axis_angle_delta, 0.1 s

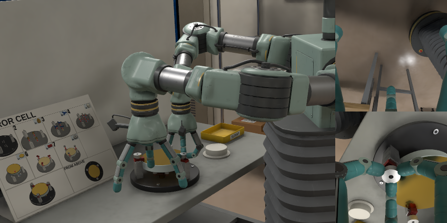R 444 -131 91, 0 0 -100, 84 -53 0, 20, tips 0 -19 132, 16 9 132, -15 9 131. L 536 285 213, 0 0 -100, 0 -100 0, 142, tips 0 82 147, 71 -41 147, -71 -41 147. Base. Camera 491 1294 647, 0 -96 -27, -100 2 -6

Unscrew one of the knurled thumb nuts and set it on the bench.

right position: 0.0 0.0 0.1; rotation: 0.00 0.00 1.00 37.5; gripper: 0.5; thumb: 0.0 0.5 -0.3; index: -0.7 -0.4 -0.5; middle: 0.7 -0.4 -0.4
left position: 0.0 0.0 0.0
base: 0.0 0.0 0.0
